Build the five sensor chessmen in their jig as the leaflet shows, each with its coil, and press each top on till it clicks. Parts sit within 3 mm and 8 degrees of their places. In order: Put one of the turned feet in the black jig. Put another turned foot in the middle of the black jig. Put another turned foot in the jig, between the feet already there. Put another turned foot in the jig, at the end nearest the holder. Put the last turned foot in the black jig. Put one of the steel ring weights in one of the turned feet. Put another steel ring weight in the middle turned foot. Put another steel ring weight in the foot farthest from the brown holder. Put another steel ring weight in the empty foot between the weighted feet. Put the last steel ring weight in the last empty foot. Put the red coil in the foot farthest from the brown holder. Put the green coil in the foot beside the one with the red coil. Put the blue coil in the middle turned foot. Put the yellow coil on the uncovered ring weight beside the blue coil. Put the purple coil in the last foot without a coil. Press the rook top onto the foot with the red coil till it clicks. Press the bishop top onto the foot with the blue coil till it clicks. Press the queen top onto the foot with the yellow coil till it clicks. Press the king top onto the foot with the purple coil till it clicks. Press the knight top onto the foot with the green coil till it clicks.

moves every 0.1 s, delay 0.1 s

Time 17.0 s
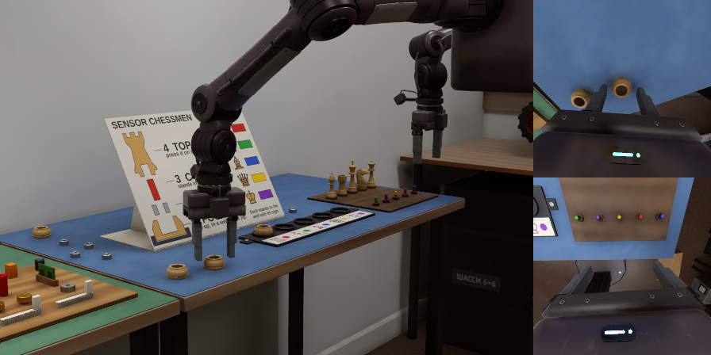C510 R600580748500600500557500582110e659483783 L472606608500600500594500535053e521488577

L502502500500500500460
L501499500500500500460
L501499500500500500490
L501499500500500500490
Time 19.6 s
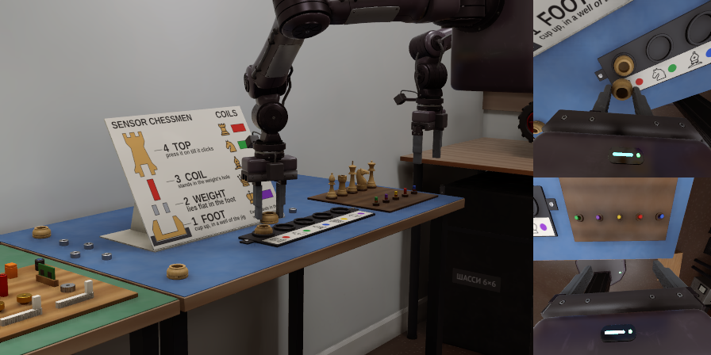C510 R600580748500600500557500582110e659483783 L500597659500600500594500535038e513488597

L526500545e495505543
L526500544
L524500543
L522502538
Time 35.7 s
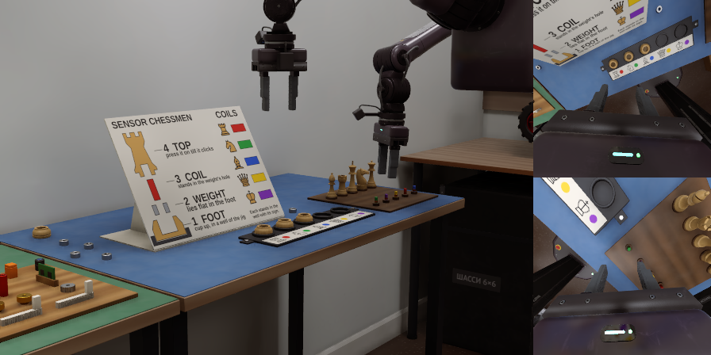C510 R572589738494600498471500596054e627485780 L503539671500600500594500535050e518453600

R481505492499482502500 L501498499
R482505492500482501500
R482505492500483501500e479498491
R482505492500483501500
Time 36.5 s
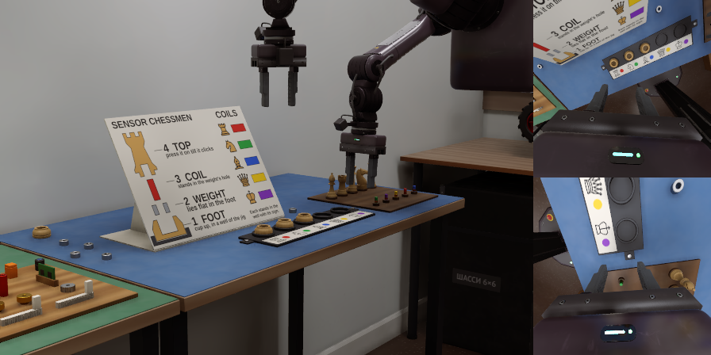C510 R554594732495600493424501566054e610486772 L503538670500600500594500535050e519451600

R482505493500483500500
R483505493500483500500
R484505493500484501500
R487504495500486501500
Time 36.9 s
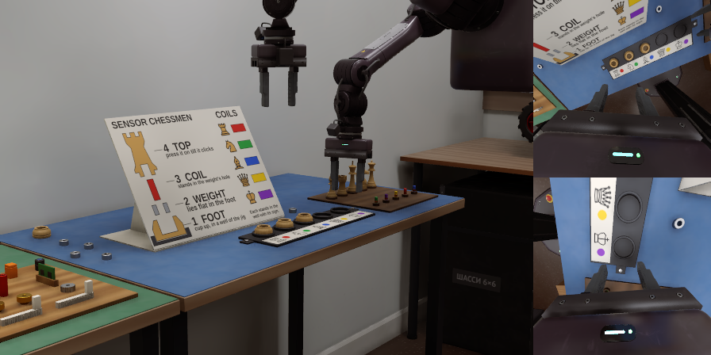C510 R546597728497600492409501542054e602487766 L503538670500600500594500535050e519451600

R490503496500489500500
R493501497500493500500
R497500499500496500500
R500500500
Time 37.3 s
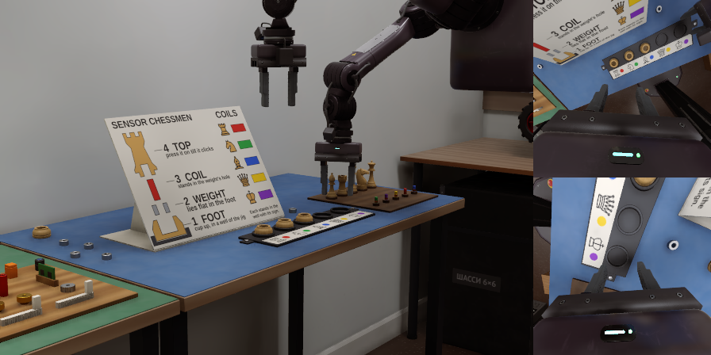C510 R540598726498600491403501526054e597488761 L503538670500600500594500535050e519451600

Re497498497
R501500500500500501500
hold
hold
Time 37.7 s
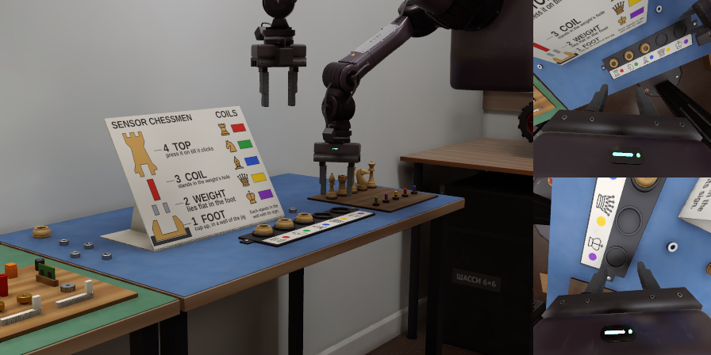C510 R540599726498600491403501525054e596487761 L503538670500600500594500535050e519451600

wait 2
R502499501 L502499501
L503499501
hold
R502499500
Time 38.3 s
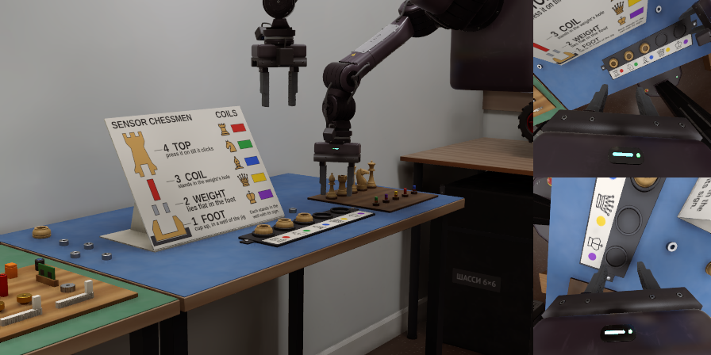C510 R540599726498600491403500525054e596487761 L503538670500600500594500535050e519451600

hold
hold
B501502498
B505509492
B511518483
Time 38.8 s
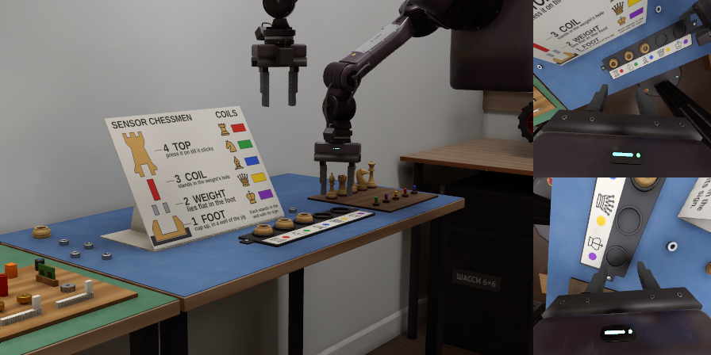C510 R540598727498600491403500525054e596487761 L503538671500600500594500535050e518451600

B516528474
B521536466
B525543460
B529548455
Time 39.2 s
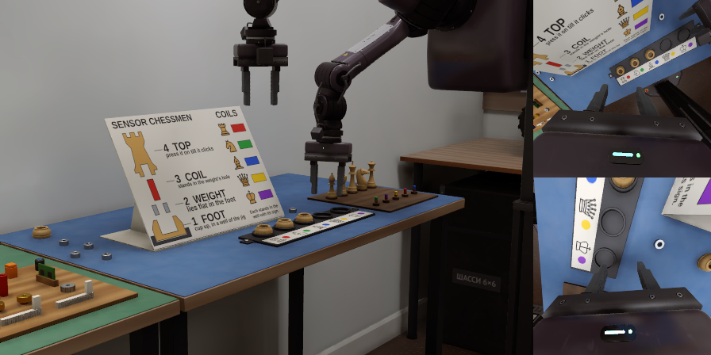C510 R533599728497600491406500534054e592487758 L491538676500600500597500526050e502451604

B532552450
B533554448
B534555447
B533554448
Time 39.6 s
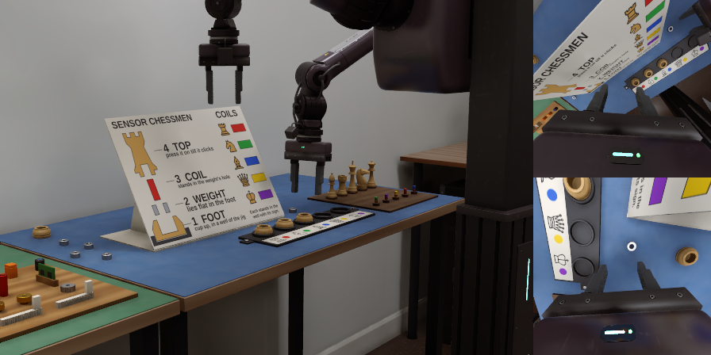C510 R520599732496600492412500548054e584487753 L470538687500600500599500511050e472451614

B531551451
B528547456
B525541461
B521534467
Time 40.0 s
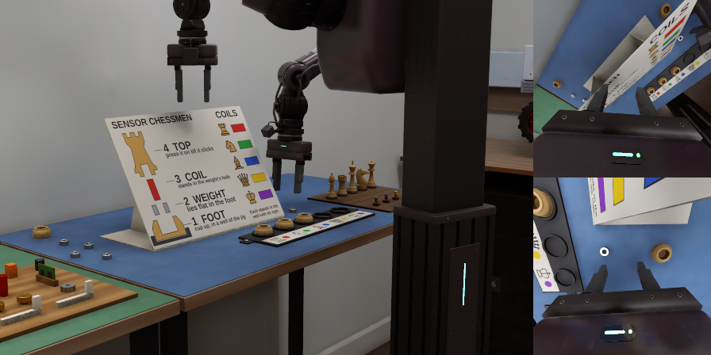C510 R508599738495600492420500560054e575487749 L452538701500600500600500496050e443451628

B516527474
B510518483
B504508492
hold
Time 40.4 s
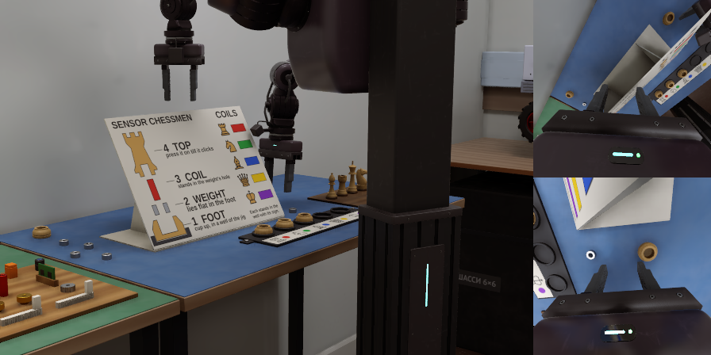C510 R503599742494600493425501566054e570487748 L445538709500600500599500489050e428451639

hold
hold
hold
hold
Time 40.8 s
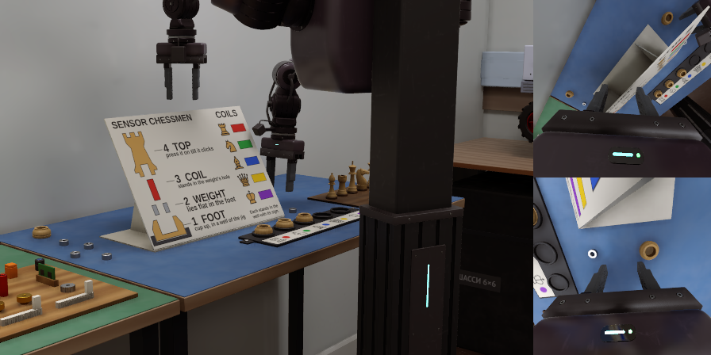C510 R505598742494600493425500566054e570487748 L447538709500600500599500489050e428451639

hold
hold
hold
hold
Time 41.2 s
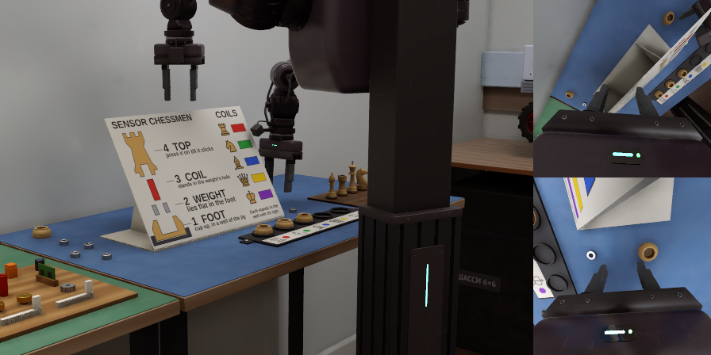C510 R504599742494600493425500566054e570487747 L446538709500600500599500489050e428451639

R496499502
R488498505
R479497509
R473497512
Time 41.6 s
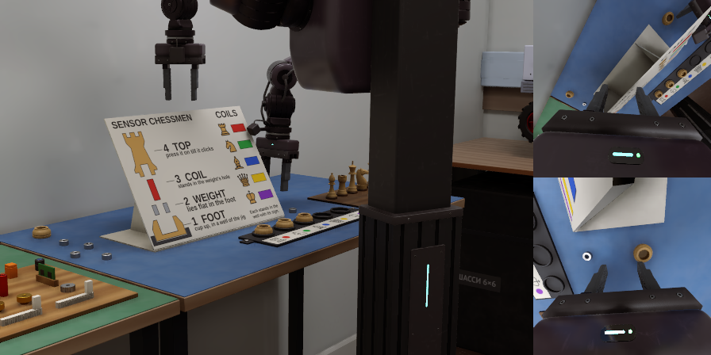C510 R500598744494600493425500566054e567487747 L446538709500600500599500489050e428451639

R476500511
R483504508501499500500
R493506504
R499506500
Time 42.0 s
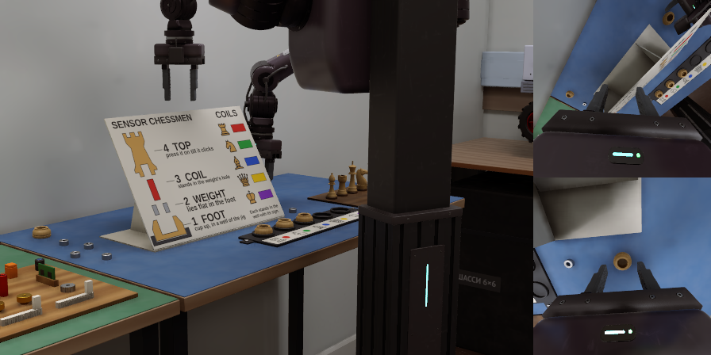C510 R490599748495600493424500565054e558490742 L445538709500600500599500489050e428451639

R502504500
R502501500
hold
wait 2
R503505499
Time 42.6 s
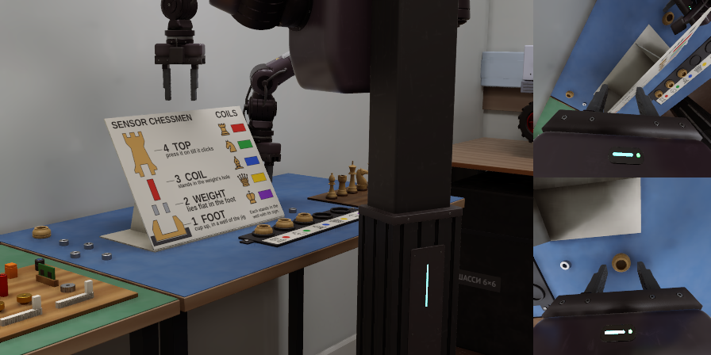C510 R490601748494600493424500565054e557491741 L446538709500600500599500489050e428451639

R503512499
R503514498
R502512499500500501460
R501507499500500501460
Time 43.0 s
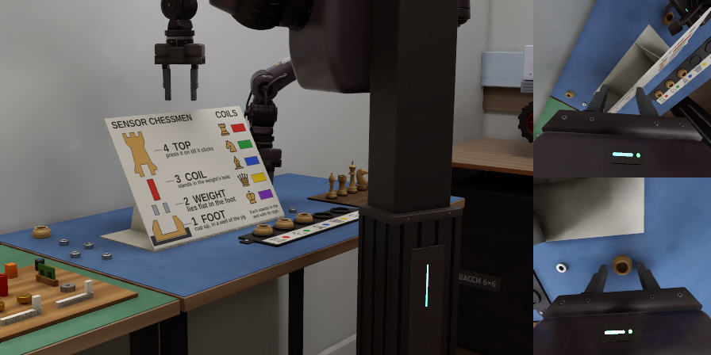C510 R490605748495600493424500565054e556494740 L446538709500600500599500489050e428451639

R501502500500501500460
hold
hold
R502499499500500500460
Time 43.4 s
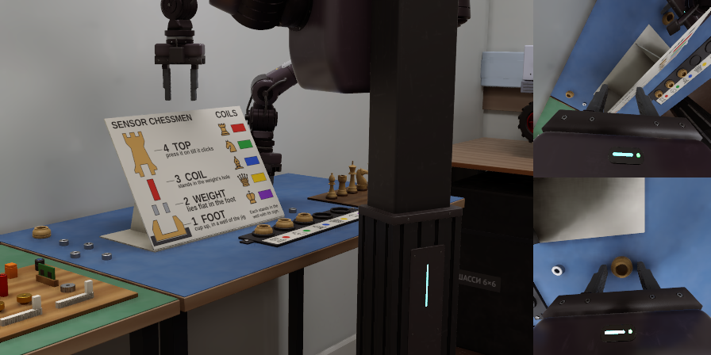C510 R490608748494600493425500566048e556496740 L446538709500600500599500489050e428451639

R502499499500500500490
R502499499500500500490
R501499499500500500490
hold
hold
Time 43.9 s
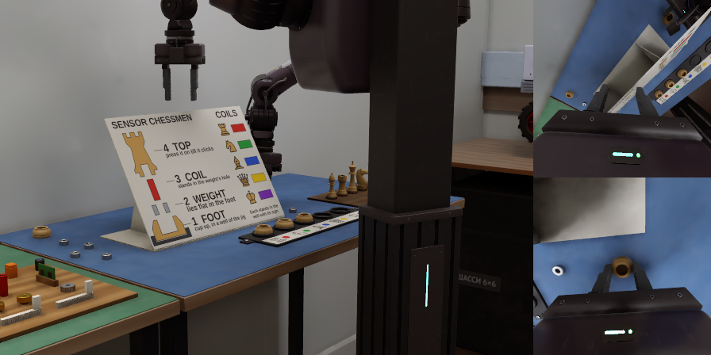C510 R490607748494600493425500566038e556496740 L446538709500600500599500489050e428451639

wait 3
R502497500
R503494499
R507490497500502501500
R513488494500506501500
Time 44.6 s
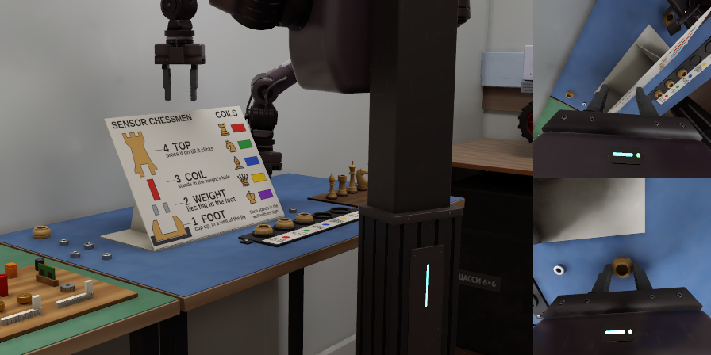C510 R490606748494600493424500566038e556495740 L446538709500600500599500489050e428451639

R523489490500510500500e522491512
R531490486500514500500e528492514
R535491483500517500500
R536493482499517500500
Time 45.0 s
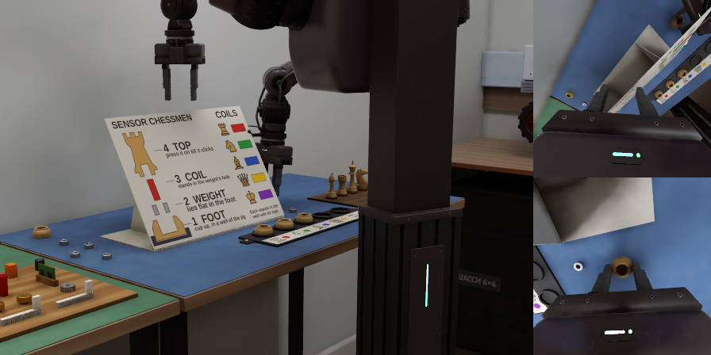C510 R499602744493600495435499576038e567491746 L446538709500600500599500489050e428451639

R536494482499517500500
R537496482499517500500
R536497482500517500500
R536497482500518499500e528501502
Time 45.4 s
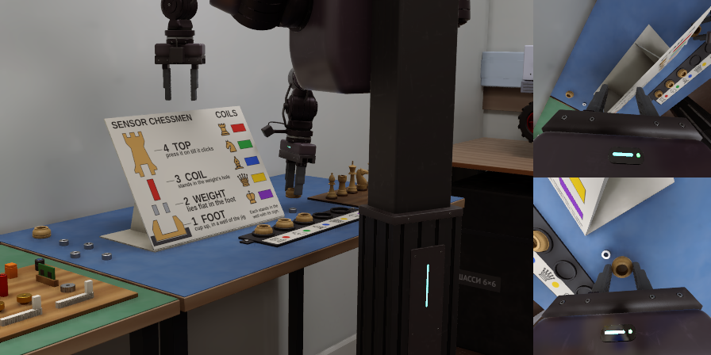C510 R515599736491600496458500591038e584491750 L446538709500600500599500489050e428451639

R537497482500518499500e529499501
R536498483500517500500e529501499
R533499484499515500500
R530500485499514500500
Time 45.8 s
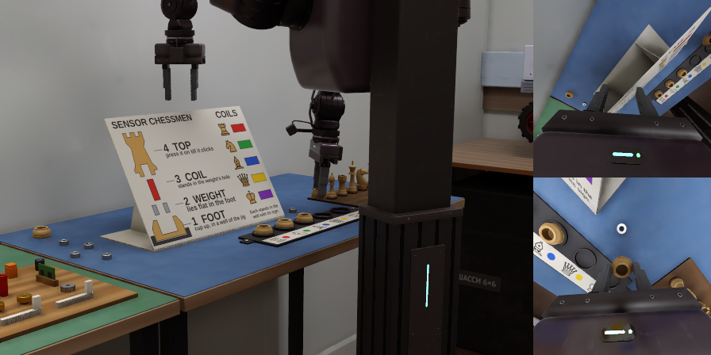C510 R531598728491600499485500599038e598491751 L446538709500600500599500489050e428451639

R524502488500511500500
R517505492500508500500
R509506495
R503506498500501500500
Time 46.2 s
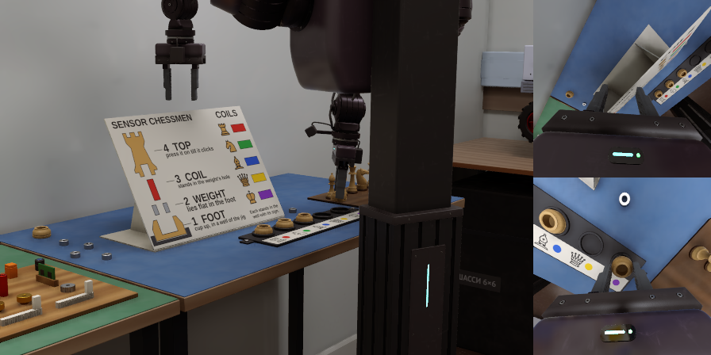C510 R542599723490600500502500600038e608493749 L446538709500600500599500489050e428451639

R501504500
hold
hold
hold
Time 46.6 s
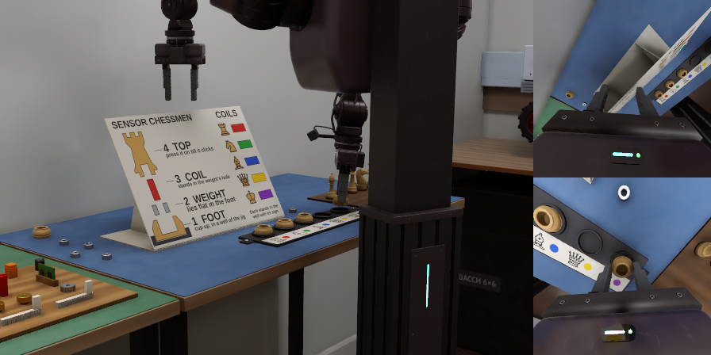C510 R543601723491600500503500600038e608494749 L446538709500600500599500489050e428451639

hold
hold
hold
R499499499
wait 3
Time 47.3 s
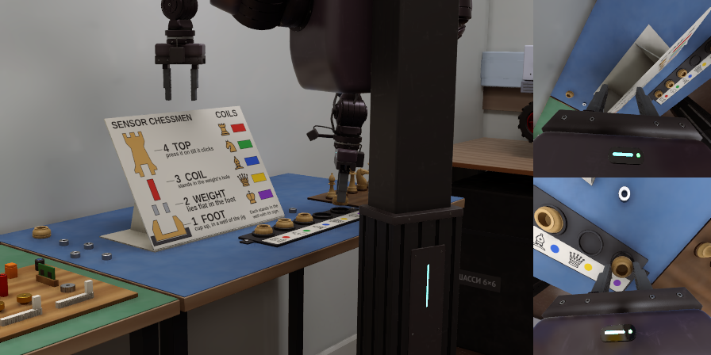C510 R542601723491600500503500600038e608494749 L446538709500600500599500489050e428451639

R500505499
R500510500
R500509500
R501507499
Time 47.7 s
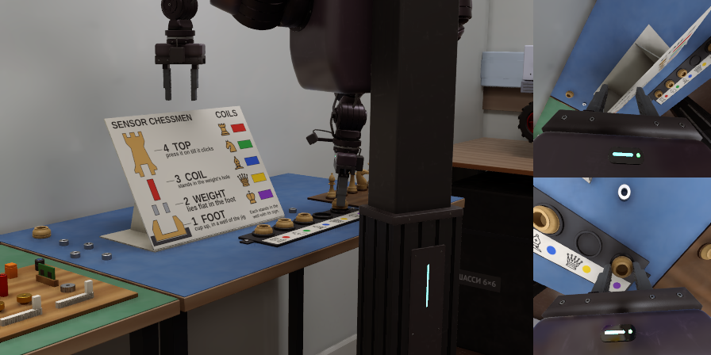C510 R542604723491600500503500600038e607495749 L446538709500600500599500489050e428451639

R501505499
R501503499
R500502499
hold
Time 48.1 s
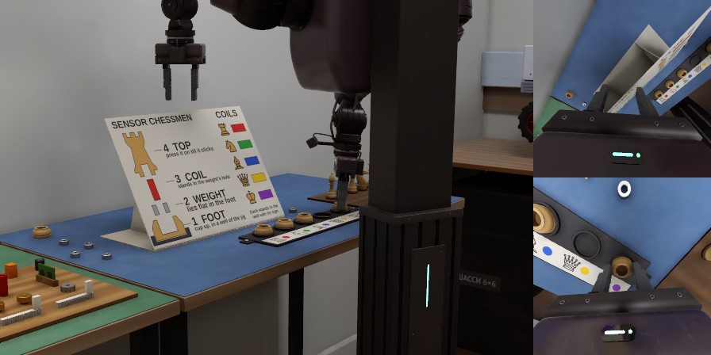C510 R542606723491600500503500600038e607497749 L446538709500600500599500489050e428451639

hold
hold
R501500499500500500512
hold
hold
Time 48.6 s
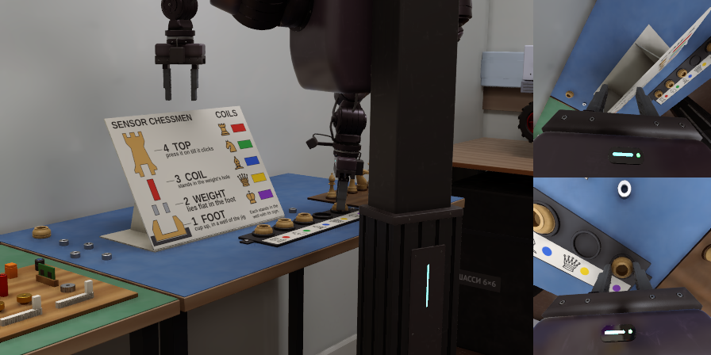C510 R542606723491600500503500600038e606497749 L446538709500600500599500489050e428451639

hold
hold
hold
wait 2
R500491500e499494501 L495500500500500500504
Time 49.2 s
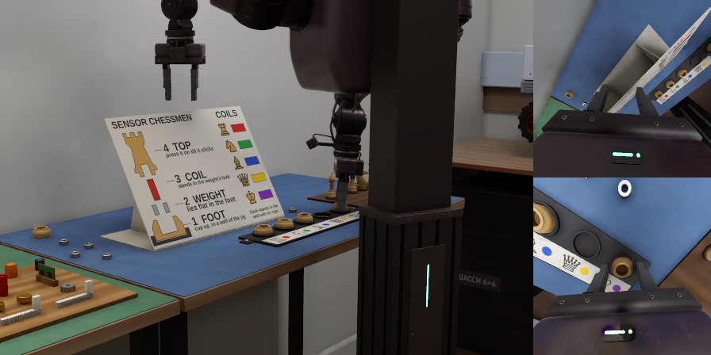C510 R542606723491600500503500600050e607497749 L446538709500600500599500489050e428451639

R501484501e501488502 L487502500
R505482506 L475509500
R511482513 L465516499
R518481523500500499500 L460521495
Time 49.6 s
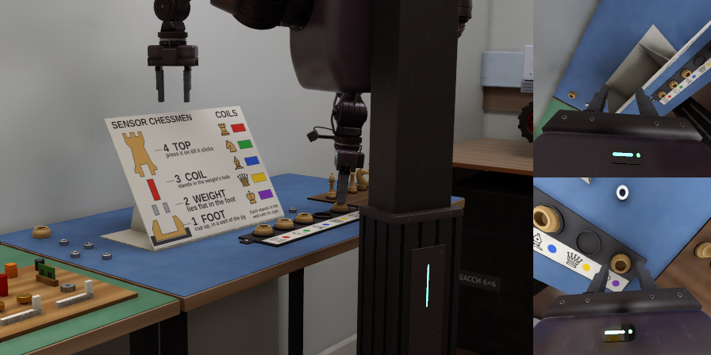C510 R543601724491600500503500600050e608493749 L440540709500600500599500489050e427453638

R525482530500500497500 L459525491
R529484535500500496500 L460526486e494512492
R530485537500500496500 L462527482e493516489
R530486536500500496500 L464527478e492521487
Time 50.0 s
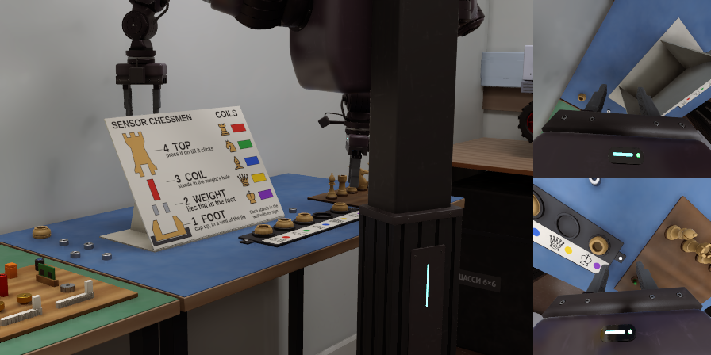C510 R553593738494600500503500600050e621486746 L421551706501600500599499489054e424458635

R529486536500500496500 L465528475e492524484
R529486537 L466527473e494521485
R529487537 L468527471e495521483
R528488536500500499500 L470527470e496522483
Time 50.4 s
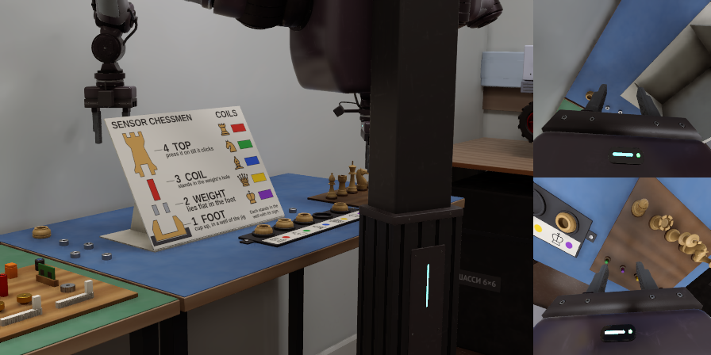C510 R566587754499600500503500600050e630481742 L405564695501600500599499489054e421468627

R526488533 L470527469e498519487
R521490528 L470527469e499515490
R517492522 L470527470e499517493
R511494514 L470529472
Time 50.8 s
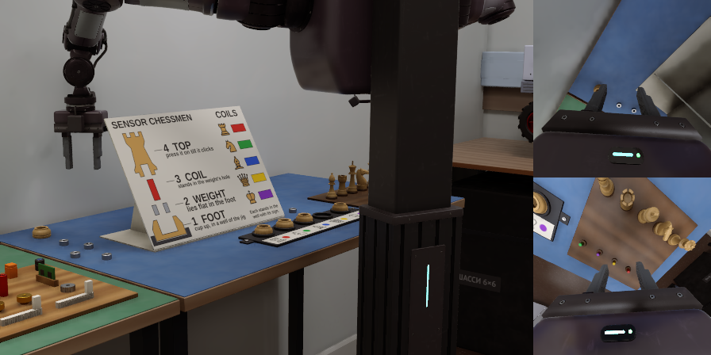C510 R577582769500600499503501600050e636479739 L391576681500600500599499489054e419477620

R507496508 L470531473
R504498503 L473530478e500517509
L477529482e500517513
L485525488
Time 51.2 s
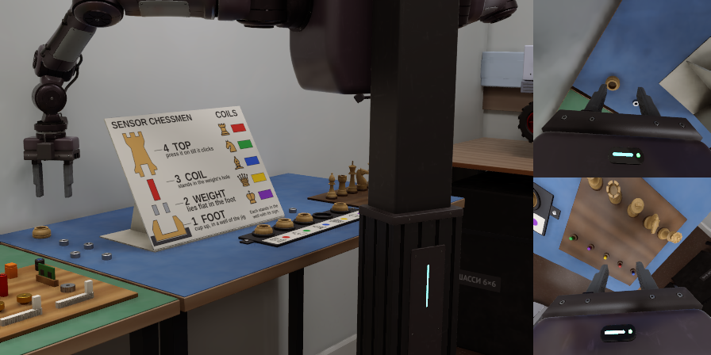C510 R580580774500600500503500600050e637479738 L377590670500600500599500489054e419484620

R501500500 L492520494
L497513497
L501507499
L501503500
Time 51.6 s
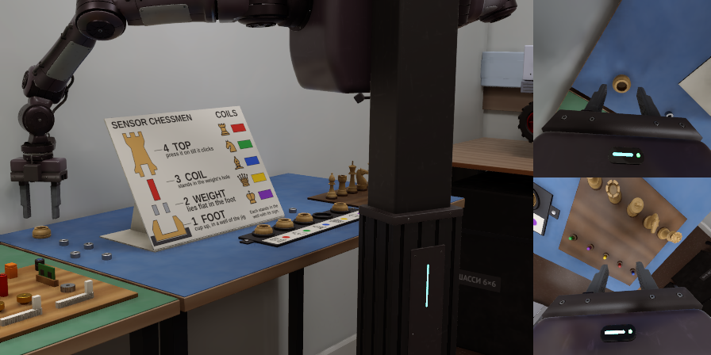C510 R580580774500600500503500600050e637479738 L372600666500600500599500489054e419489625

hold
hold
hold
hold
L501505498
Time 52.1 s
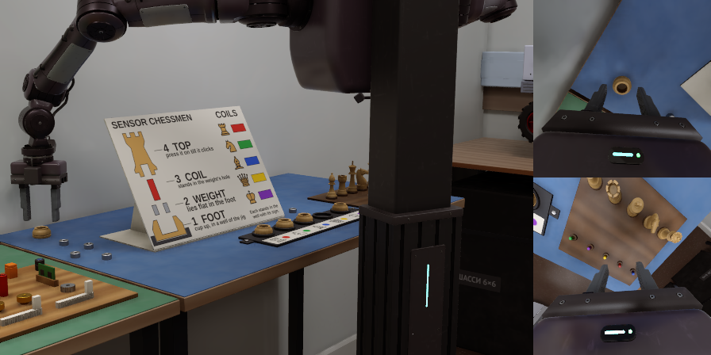C510 R580580774500600500503500600050e637479738 L372601667500600500599500489054e420489625

L501511496
L501513497
L502512499501500500460
L501507500501500500460
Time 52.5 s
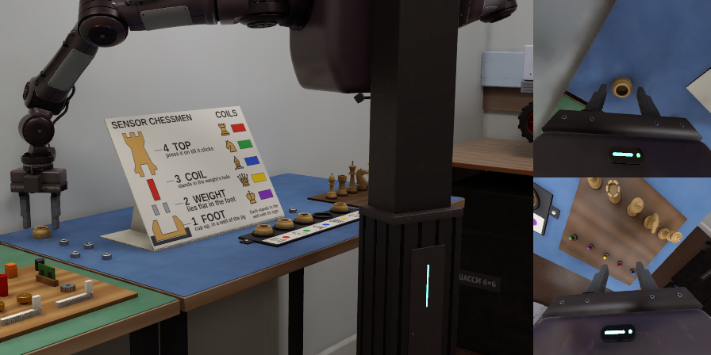C510 R580580774500600500503500600050e637479738 L372606666500600500599500489054e420491626

L501502499500500500460
hold
L501499499500500501460
L501499499500500501490
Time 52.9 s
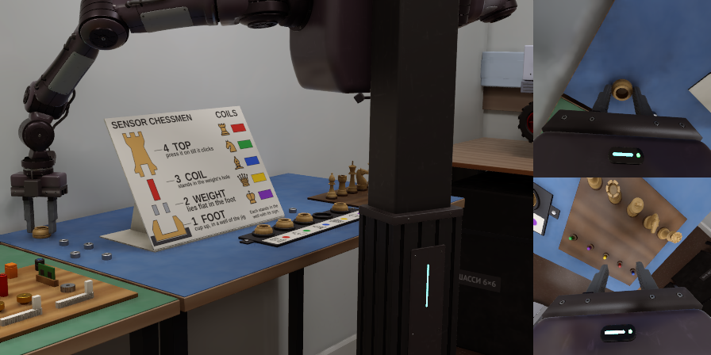C510 R580580774500600500503500600050e637479738 L372608666500600500599500489038e420493627

L501499500500500500490
L501499500500500500490
hold
hold
hold
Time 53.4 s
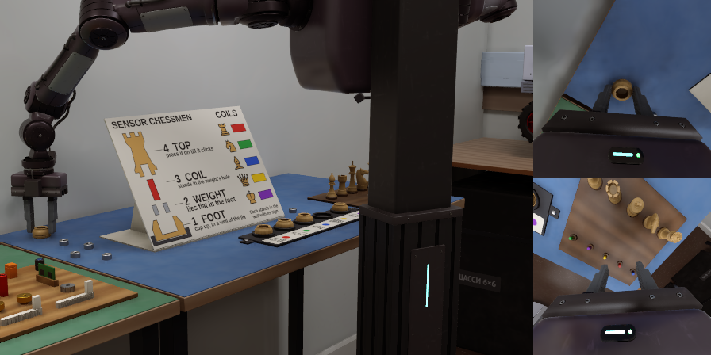C510 R580580774500600500503500600050e637479738 L372608666500600500599500489038e420493627

L501496499
L501493498
L502488494
L503483486
L505482471
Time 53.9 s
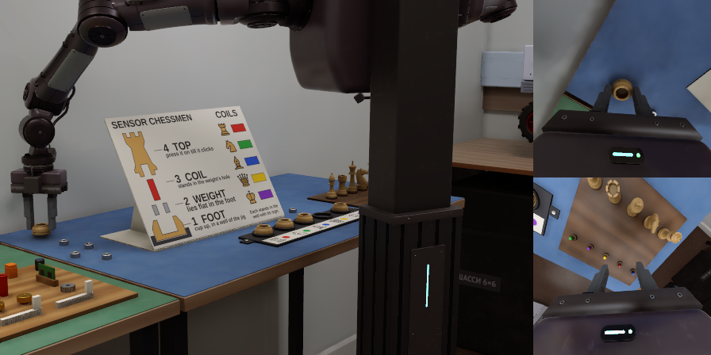C510 R580580774500600500503500600050e637479738 L372605665500600500599500489038e420491625

L507484457
L511487451
L515490449
L520494450
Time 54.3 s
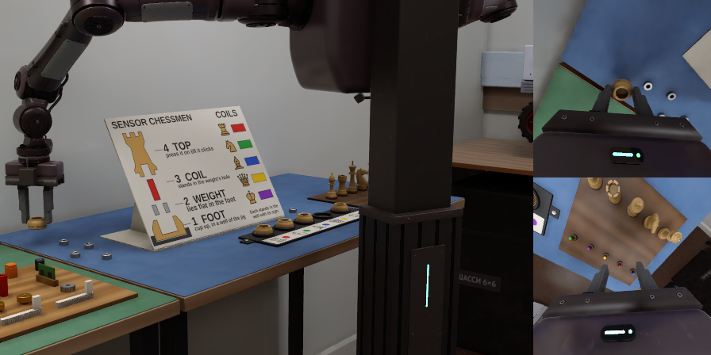C510 R580580774500600500503500600050e637479738 L375598648499600500599501489038e421486606

L525496453
L531497458e524500457
L538498463e527502457
L546498473
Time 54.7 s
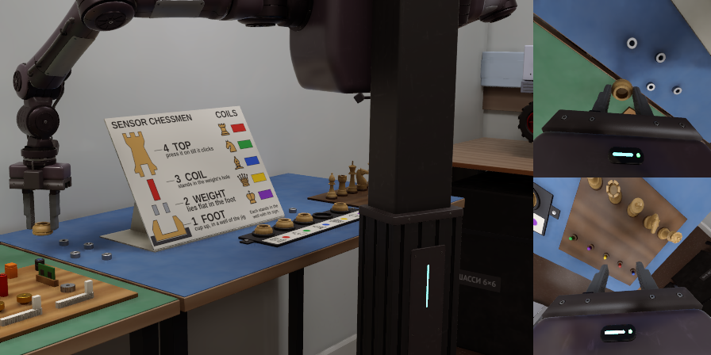C510 R580580774500600500503500600050e636479738 L386596627499600500599501489038e431485584

L551498482
L552499493
L554499502500500499500
L553499510e512501490
